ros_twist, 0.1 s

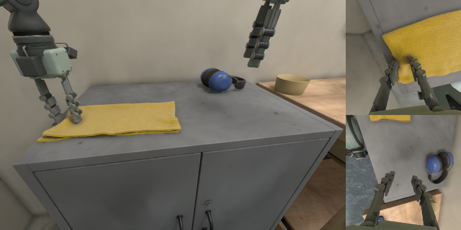R 515 -270 168, 21 0 -98, 92 -34 20, 50. L 533 206 25, 0 -1 -100, -9 -100 1, 33. Camera 157 -14 221, 86 -13 -50, -16 -99 0

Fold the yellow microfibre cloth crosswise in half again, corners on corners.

right_twist: {linear: {x: 0.000, y: 0.001, z: 0.000}, angular: {x: 0.00, y: 0.00, z: 0.00}}
right_gripper: {position: 0.050}
left_twist: {linear: {x: -0.010, y: -0.015, z: -0.008}, angular: {x: -0.01, y: 0.08, z: 0.00}}
left_gripper: {position: 0.023}
